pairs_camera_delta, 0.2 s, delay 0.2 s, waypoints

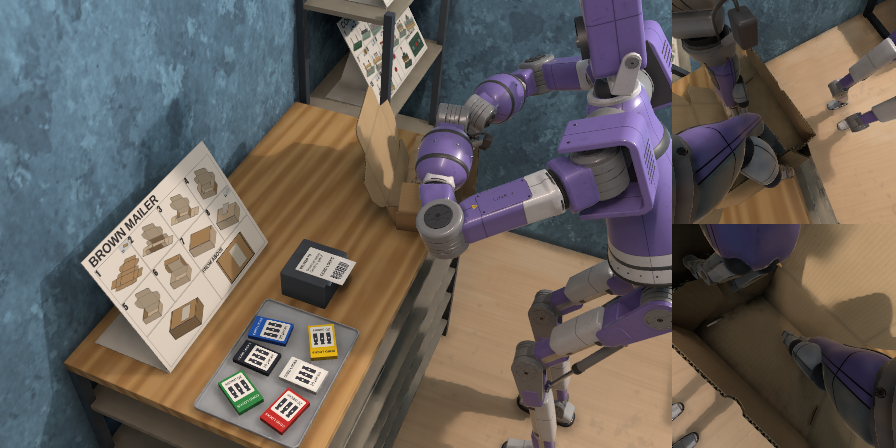R 308 -97 1894, 33 70 63, -94 23 23, 30, tips 55 104 74, 27 144 97, 5 154 101, -18 145 97. L 263 -44 1718, -12 99 12, -16 10 -98, 0, tips 15 -40 124, 20 -52 124, 4 -53 126, -12 -52 121. Base. Camera 2067, 0 -73 -68

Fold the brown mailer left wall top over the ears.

R: position x=+7 y=+9 z=+8 rotation rx=-0.3 ry=+3.9 rz=-4.1 grip=-15 thumb thumb_x=+0 thumb_y=+0 thumb_z=+0 index index_x=-1 index_y=+0 index_z=+0 middle middle_x=+1 middle_y=-20 middle_z=+18 ring ring_x=+0 ring_y=+0 ring_z=+0 | L: position x=-3 y=+7 z=-2 rotation rx=-0.8 ry=-0.1 rz=-0.1 thumb thumb_x=+3 thumb_y=-32 thumb_z=-17 index index_x=+0 index_y=+15 index_z=-7 middle middle_x=+1 middle_y=+12 middle_z=-6 ring ring_x=+1 ring_y=+4 ring_z=-2 | base forward=+0 left=+0 turn_left=+0.0
